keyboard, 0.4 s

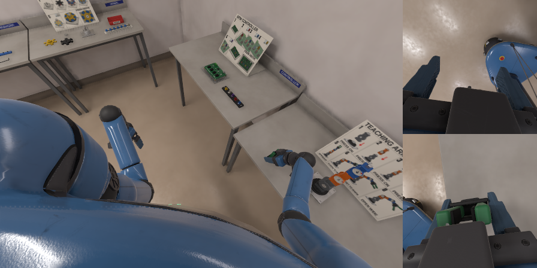R 397 864 378, -27 85 45, 86 0 52, 57. L -350 727 396, 0 100 0, 94 0 -34, 94. Base. Camera 1681, 0 85 52, 100 0 0

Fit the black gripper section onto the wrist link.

R> d26 r27 s9 k1 e7 j1 x10
